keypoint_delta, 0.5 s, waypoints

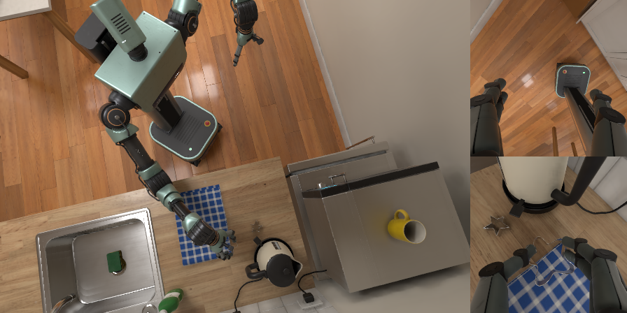R -14 1135 -198, 45 82 -35, -41 -15 -90, 40, tips 0 -28 145, 12 28 146, -12 30 146. L 43 1052 668, 0 100 0, -52 0 -85, 126, tips 0 75 145, 12 -74 147, -12 -74 147. Camera 1225, 0 99 17, 100 0 0

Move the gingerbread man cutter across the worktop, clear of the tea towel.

R492530420484496459477503497t500510497i500490498m500491498 L500500500
